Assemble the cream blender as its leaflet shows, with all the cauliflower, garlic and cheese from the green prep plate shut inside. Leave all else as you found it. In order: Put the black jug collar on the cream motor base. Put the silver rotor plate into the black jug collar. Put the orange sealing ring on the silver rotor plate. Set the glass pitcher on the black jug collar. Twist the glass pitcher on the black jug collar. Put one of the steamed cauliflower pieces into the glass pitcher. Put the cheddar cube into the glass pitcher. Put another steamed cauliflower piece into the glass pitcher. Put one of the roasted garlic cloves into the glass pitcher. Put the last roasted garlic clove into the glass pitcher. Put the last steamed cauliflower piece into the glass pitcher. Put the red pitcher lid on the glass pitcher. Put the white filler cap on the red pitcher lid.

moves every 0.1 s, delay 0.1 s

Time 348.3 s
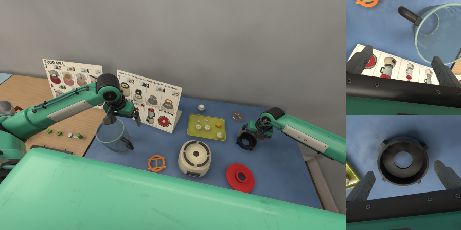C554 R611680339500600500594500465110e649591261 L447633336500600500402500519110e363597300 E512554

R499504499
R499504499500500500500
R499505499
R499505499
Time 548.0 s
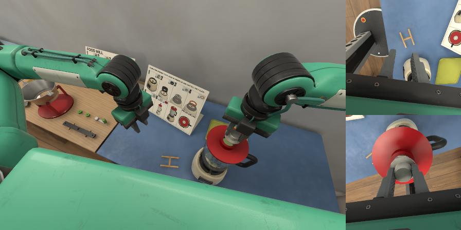C554 R547597300500600500585500447031e638552292 L472603313502600500559499580028e381553332 E512554

hold
hold
hold
R500500499
R500500500
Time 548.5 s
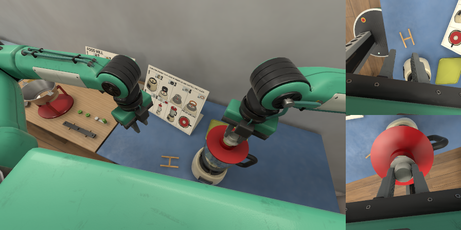C554 R547597300500600500585500447031e638553292 L472603313502600500559499580028e381553332 E512554

R499501500
R499501500
R499502500
R499502500
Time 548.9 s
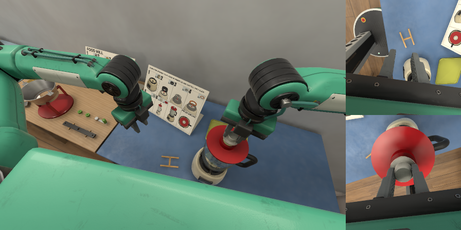C554 R546598300500600500585500447031e638553292 L472603313502600500559499580028e381553332 E512554

R499502500
R500502499
R500503499
R500503499
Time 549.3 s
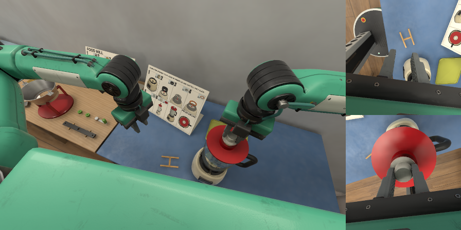C554 R546599301500600500585500447031e638554292 L472603313502600500559499580028e381553332 E512554

R500499499
hold
hold
hold
